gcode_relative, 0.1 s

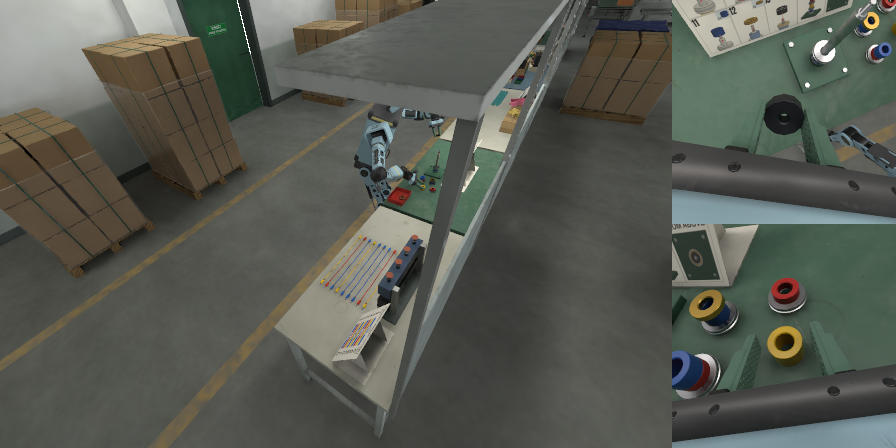R 415 -297 859, 84 2 -54, 2 -100 0, 54. L 461 156 1084, 31 -37 -88, -77 -63 0, 38. Base. Camera 441 -2267 2272, -28 67 -69, 94 32 -7

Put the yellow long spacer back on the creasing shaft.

T1 G91 G1 X0.5 Y0.2 Z-4.6
T2 G91 G1 X0.0 Y0.0 Z0.0 A0.0 B0.0 C0.0 S32.5
